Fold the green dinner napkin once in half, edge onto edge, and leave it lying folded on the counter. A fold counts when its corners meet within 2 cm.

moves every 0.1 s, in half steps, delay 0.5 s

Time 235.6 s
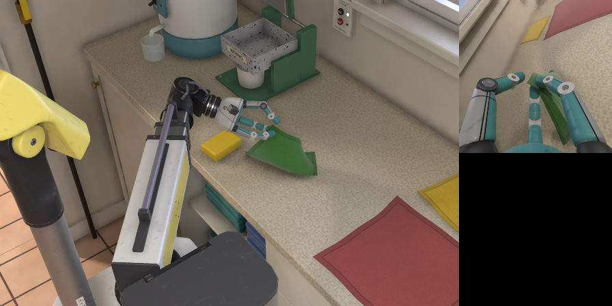C542 R514765568591536478460589478015t500472647i508504646m492503646e455743557

R526462488509506477500
R526462488508504479500
R523464488507504481500
R520472491505502484500
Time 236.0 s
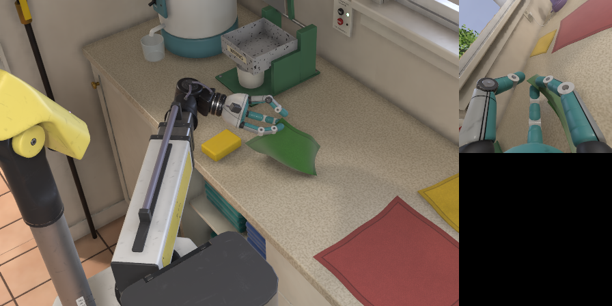C542 R520757565594523475473595484015t500472647i508504646m492503646e458743556

R515480495504502489500
hold
hold
hold
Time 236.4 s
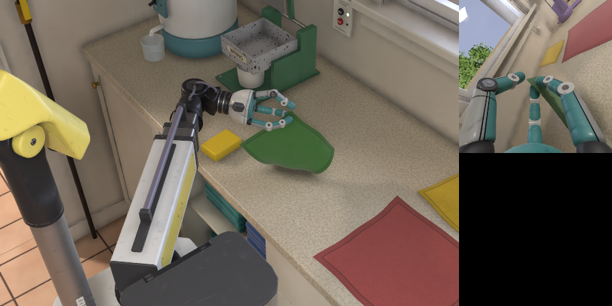C542 R525749562596510473487599491015t500472647i508504646m492503646e461743555

hold
hold
hold
hold
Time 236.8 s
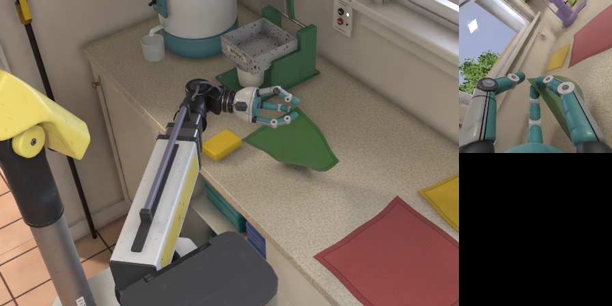C542 R527746561596504471493600494015t500472647i508504646m492503646e463743554

hold
hold
hold
hold
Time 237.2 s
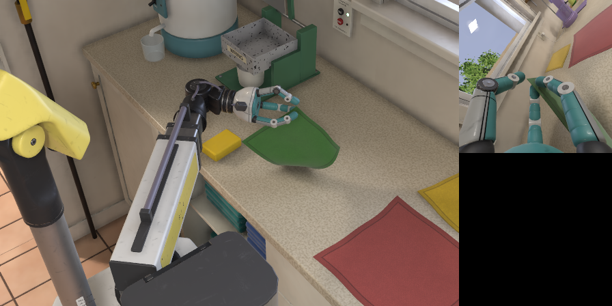C542 R527745561596504471494600494015t500472647i508504646m492503646e463743554

hold
hold
hold
hold
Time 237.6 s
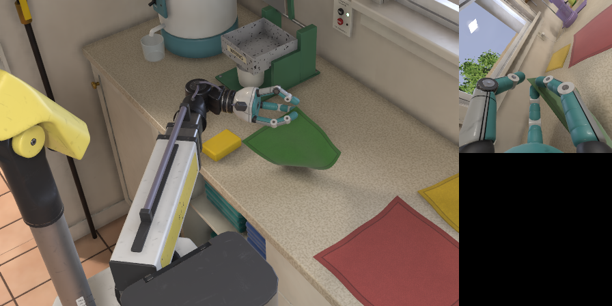C542 R527746561596504471494600493015t500472647i508504646m492503646e463743554

hold
hold
hold
hold
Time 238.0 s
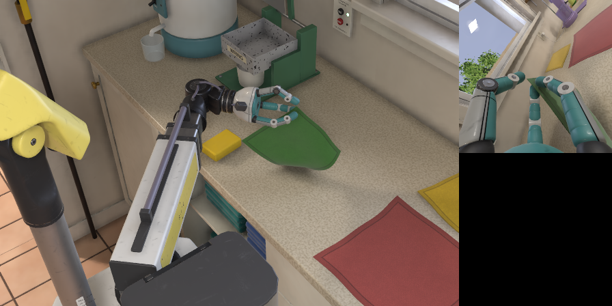C542 R527746561596504471494600493015t500472647i508504646m492503646e463743554

hold
R503500499500502500500
R504502500
R509506501501506503500
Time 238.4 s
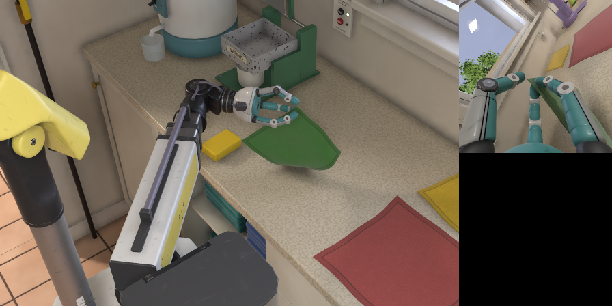C542 R527746561596504471494600493015t500472647i508504646m492503646e463743554

R514510499502510504500
R520514498506512506500
R521516496506514506500
R520518493505514508500
R517518494507514509500
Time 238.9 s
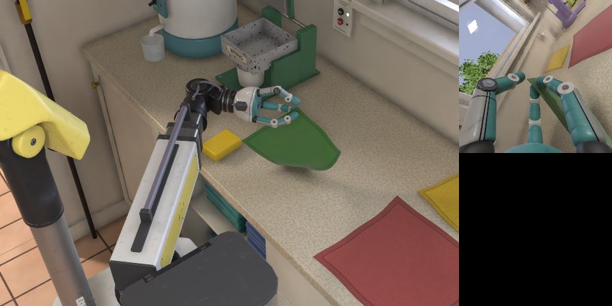C542 R528746561595505471493600494015t500472647i508504646m492503646e464743555

R518520490508514507500
R518518490508514507500
R521520489508514507500
R521520489508512507500
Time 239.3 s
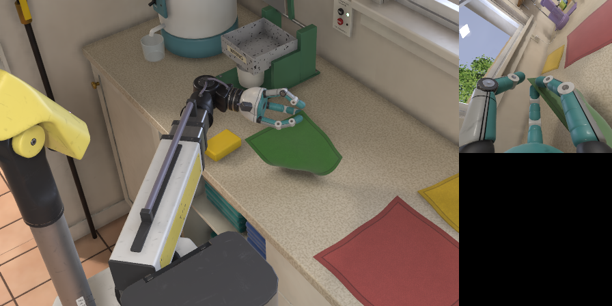C542 R531748560593509463490599497015t500472647i508504646m492503646e468743559

R518520485508512507500
R515520483508512507500
R514520480509512505500
R512520479510510506500
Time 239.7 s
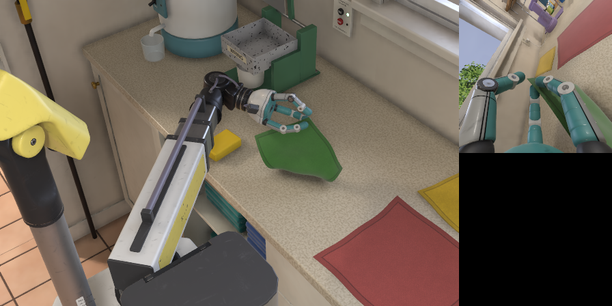C542 R535752558588515455485599503015t500472647i508504646m492503646e473743562

R509520477510510506500
R509520477508510507500
R506512485
R503506495502502501500
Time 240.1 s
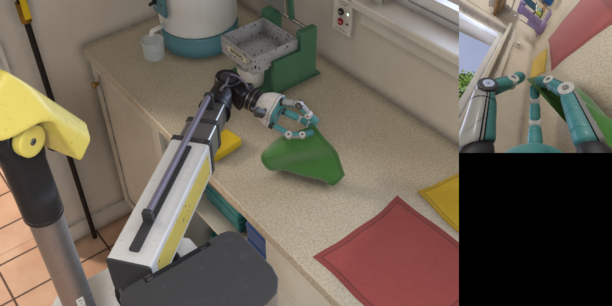C542 R538756555583522449481598510015t500472647i508504646m492503646e479743563

hold
hold
R500500500500500500500
hold
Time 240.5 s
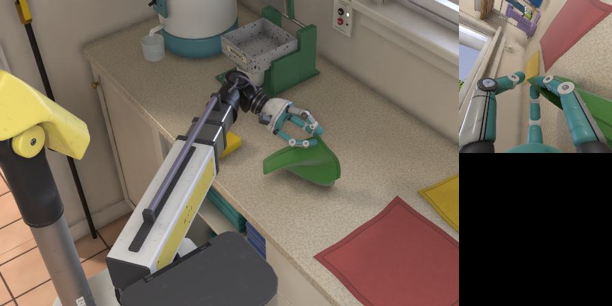C542 R540761551578529444477596518015t500472647i508504646m492503646e483743562

hold
hold
hold
hold
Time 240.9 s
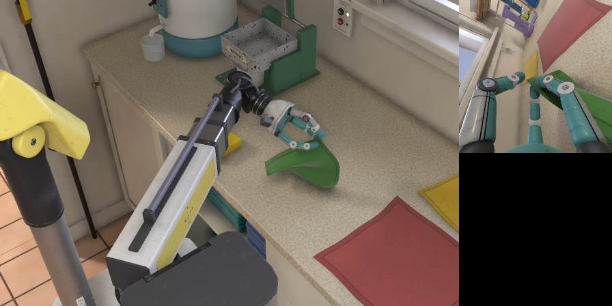C542 R541761550577530444477595519015t500472647i508504646m492503646e484743561

hold
hold
hold
hold
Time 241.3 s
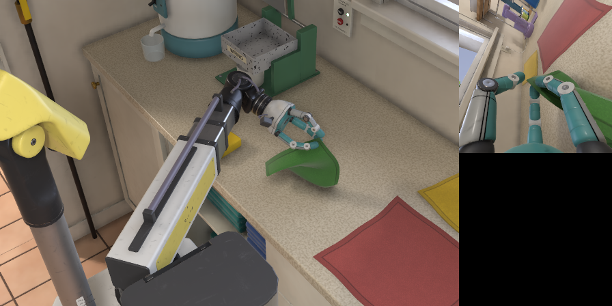C542 R541761550577530444477595519015t500472647i508504646m492503646e484743561

hold
hold
R493494503497496498500
R487488506495490497500
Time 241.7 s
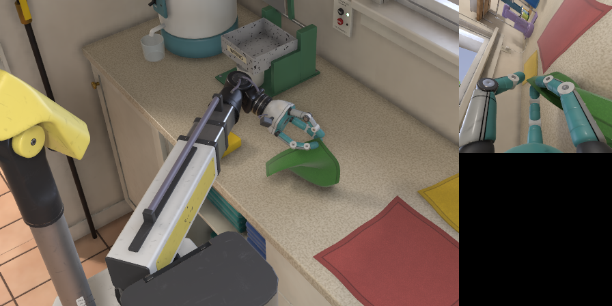C542 R541761550577530444477595519015t500472647i508504646m492503646e484743561

R480482509490484497500
R475480511489480496500
R473478514487478495500
R473478514488478493500
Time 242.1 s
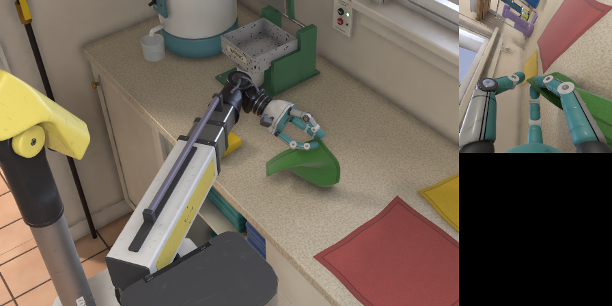C542 R541761550577530444477595519015t500472647i508504646m492503646e484743561

R473478514488478493500
R471478513488478493500
R471478513488478493500
R473478514488478493500
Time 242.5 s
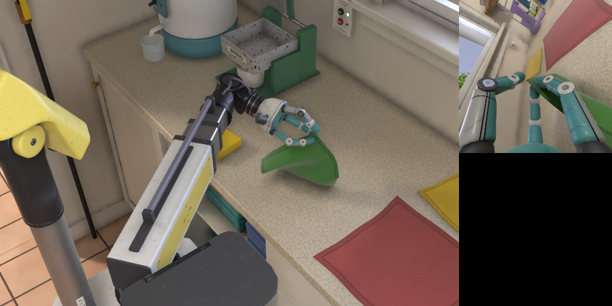C542 R537758552583525450478597511015t500472647i508504646m492503646e478743559

R473478514488478493500
R474478512489478491500
R480482509492482493500
R489486507494488494500
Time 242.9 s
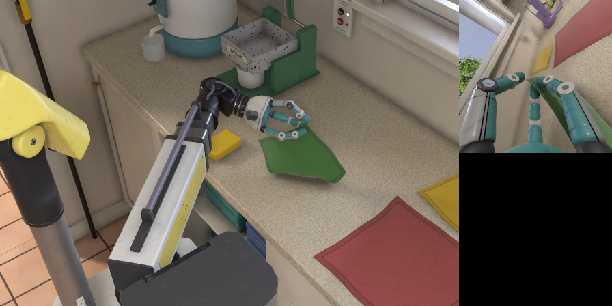C542 R531753556592516464482598498015t500472647i508504646m492503646e467743553

hold
R499496502498498499500
R500500500500498500500
hold
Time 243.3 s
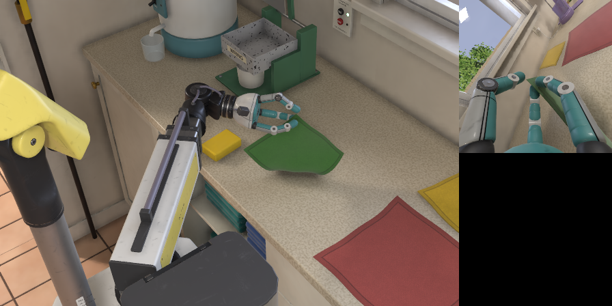C542 R526749558596510475487599489015t500472647i508504646m492503646e462743549

hold
hold
hold
hold
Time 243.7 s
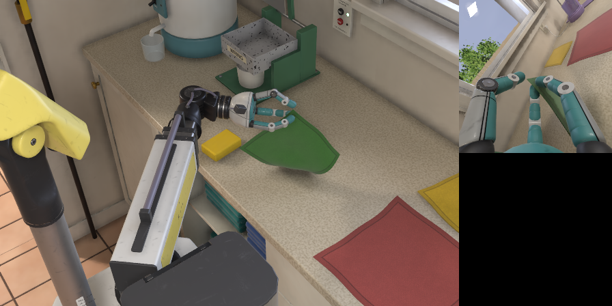C542 R525747560598507481490598485015t500472647i508504646m492503646e460743547

hold
hold
hold
hold
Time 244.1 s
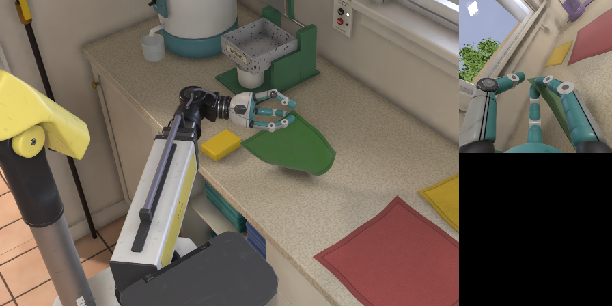C542 R525747560598507481490598486015t500472647i508504646m492503646e460743547

hold
hold
R504502498502504501500
R509504493504508500500
